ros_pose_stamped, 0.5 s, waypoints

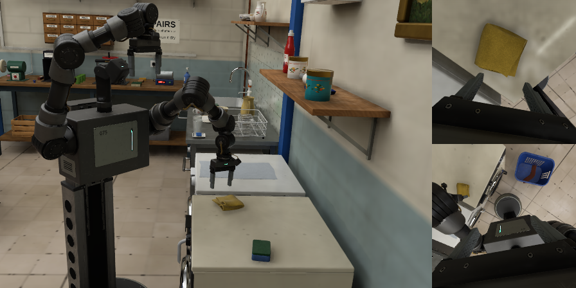R 316 8 612, 0 0 -100, 0 -100 0, 110. L 407 368 88, -2 -5 -100, -27 -96 5, 85. Camera 1528 -956 806, -63 72 -29, 74 67 4
right_pose: {position: {x: 0.3164, y: 0.0081, z: 0.6117}, orientation: {x: -1.000, y: 0.000, z: 0.000, w: 0.000}}
right_gripper: {position: 0.1100}
left_pose: {position: {x: 0.4070, y: 0.3685, z: 0.0877}, orientation: {x: 0.990, y: -0.135, z: -0.004, w: 0.026}}
left_gripper: {position: 0.0850}

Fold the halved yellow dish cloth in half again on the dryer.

right_pose: {position: {x: 0.3164, y: 0.0085, z: 0.6117}, orientation: {x: -1.000, y: 0.000, z: 0.000, w: 0.000}}
left_pose: {position: {x: 0.4103, y: 0.3637, z: 0.0714}, orientation: {x: 0.994, y: -0.106, z: 0.002, w: -0.021}}
left_gripper: {position: 0.0618}
